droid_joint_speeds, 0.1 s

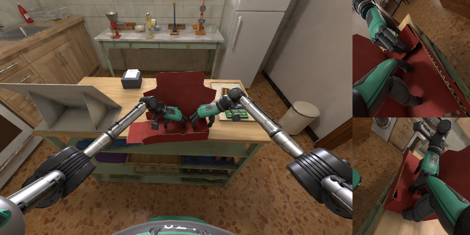R joints 45 24 -40 64 84 -75 -73, 527 -102 871, 0 11 -99, 4 99 11, 56, tips 15 11 125, 23 83 126, 6 80 125, -10 40 65, -21 39 59. L joints 42 16 -43 67 63 -60 -61, 551 29 838, 18 1 -98, -17 99 -2, 79, tips 15 0 124, 24 -94 126, 7 -94 125, -10 -41 66, -22 -39 60. Torso joints 337. Base. Head 2 45. Camera 96 3 1394, 68 3 -73, 4 -100 0

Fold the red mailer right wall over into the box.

[0.00, -0.01, 0.00, -0.01, 0.00, 0.00, 0.00, 0.61, -0.002, 0.012, -0.004, -0.001, -0.014, 0.000, 0.000, -0.011, 0.000, 0.000, 0.000, 0.000, 0.000, 0.000, 0.000, 0.00, 0.00, 0.00, -0.01, 0.01, 0.00, -0.01, 0.33, 0.000, 0.000, 0.000, 0.000, 0.000, 0.000, 0.000, 0.000, 0.000, 0.000, 0.000, 0.000, 0.000, 0.000, 0.000, 0.000, 0.000, 0.000, 0.00, 0.00, 0.00]
